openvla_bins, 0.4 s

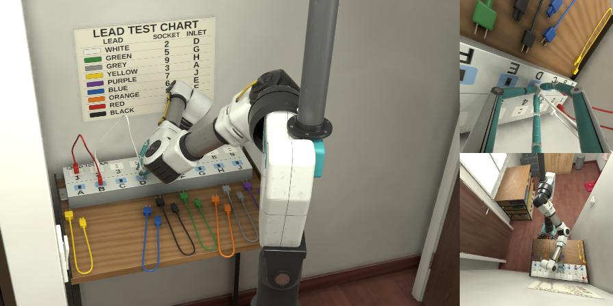R -281 60 2096, -62 73 29, -75 -43 -51, 11, tips 0 -4 196, 14 8 198, -13 8 198. Base. Camera 2116, 3 -83 -56

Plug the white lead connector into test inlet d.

128 135 132 128 128 128 33 128 128 128 129 130 129 126 130 130 128 128 128
